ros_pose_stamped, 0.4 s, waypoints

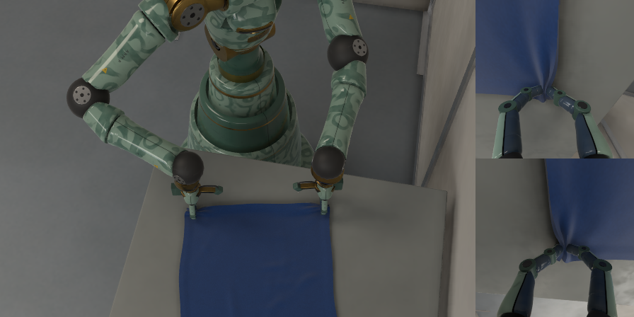R 309 -327 10, 0 0 -100, 84 -54 0, 2, tips 0 4 94, 0 17 94. L 458 -89 10, 0 -1 -100, -84 54 -1, 1, tips 0 -4 94, 0 -16 94. Camera 1001 -619 1479, -43 26 -86, 55 83 -3
right_pose: {position: {x: 0.3093, y: -0.3275, z: 0.0098}, orientation: {x: 0.876, y: 0.481, z: 0.000, w: 0.001}}
right_gripper: {position: 0.0019}
right_thumb: {thumb_x: 0.0000, thumb_y: 0.0042, thumb_z: 0.0940}
right_index: {index_x: 0.0000, index_y: 0.0170, index_z: 0.0943}
left_pose: {position: {x: 0.4583, y: -0.0888, z: 0.0100}, orientation: {x: 0.480, y: -0.877, z: 0.003, w: 0.000}}
left_gripper: {position: 0.0012}
left_thumb: {thumb_x: 0.0000, thumb_y: -0.0043, thumb_z: 0.0936}
left_index: {index_x: 0.0000, index_y: -0.0164, index_z: 0.0944}

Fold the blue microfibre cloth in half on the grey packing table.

right_pose: {position: {x: 0.2898, y: -0.3026, z: 0.0698}, orientation: {x: 0.879, y: 0.476, z: 0.002, w: 0.001}}
right_gripper: {position: 0.0000}
right_thumb: {thumb_x: 0.0000, thumb_y: 0.0270, thumb_z: 0.0721}
right_index: {index_x: 0.0000, index_y: -0.0203, index_z: 0.0685}
left_pose: {position: {x: 0.4471, y: -0.0695, z: 0.0700}, orientation: {x: 0.483, y: -0.876, z: 0.000, w: 0.001}}
left_gripper: {position: 0.0000}
left_thumb: {thumb_x: 0.0000, thumb_y: -0.0269, thumb_z: 0.0720}
left_index: {index_x: 0.0000, index_y: 0.0206, index_z: 0.0683}
